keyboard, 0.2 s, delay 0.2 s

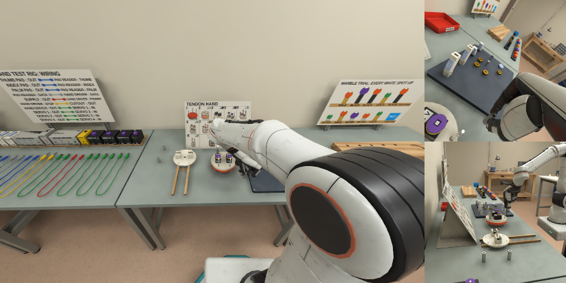R 164 560 463, 0 100 0, 100 0 2, 0, tips 21 52 177, 22 83 178, 9 64 89, -14 60 80, -31 60 72. Base. Camera 620, 0 62 78, 100 0 0

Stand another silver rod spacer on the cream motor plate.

> a12 r24 w27 q3
